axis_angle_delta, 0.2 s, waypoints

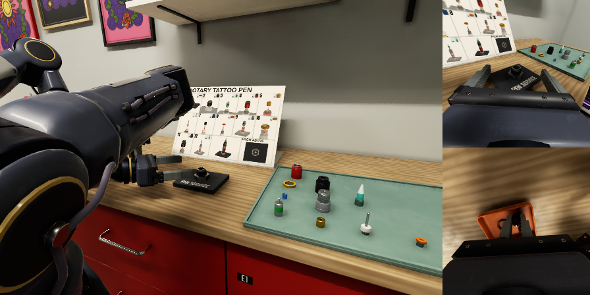R 543 151 27, 0 0 -100, -17 -98 0, 17. L 502 -60 64, 73 -68 -9, -68 -73 0, 110. Base. Camera 16 -403 288, 87 40 -29, 41 -91 -3

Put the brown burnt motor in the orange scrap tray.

right position: 0.0 0.0 -0.1; gripper: 2.8
left position: 0.0 0.0 0.0; rotation: 0.02 -0.98 0.21 0.1
base: 0.0 0.0 0.0
